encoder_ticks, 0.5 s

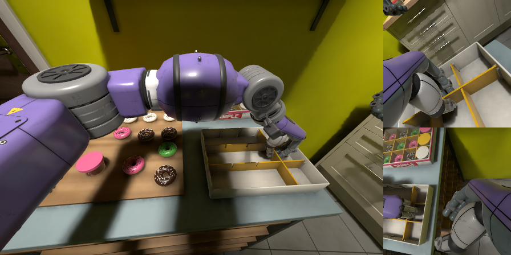R joints 138 84 -70 75 -62 111 -149, 411 -440 181, -41 68 -61, 81 -3 -59, 39, tips 15 20 124, 21 74 125, 4 74 125, -12 75 122. L joints 132 -3 -91 87 94 -50 0, 430 -253 31, 1 -5 -100, -1 100 -5, 5, tips 14 -37 124, 23 -57 125, 6 -58 125, -10 -43 55. Torso joints 231. Base. Camera 222 -6 321, 76 -5 -65, -7 -100 0
3616,3008,1249,2897,1342,3310,358,39,15,20,124,21,74,125,4,74,125,-12,75,122,3554,2015,1018,3034,3116,1481,2046,5,14,-37,124,23,-57,125,6,-58,125,-10,-43,55,231,0,0,2048

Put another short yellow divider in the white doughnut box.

3616,3008,1249,2897,1342,3310,358,39,15,20,125,21,74,125,4,74,125,-12,75,122,3554,2015,1018,3034,3116,1481,2046,15,15,-32,124,23,-62,125,6,-62,125,-10,-40,65,231,0,0,2048
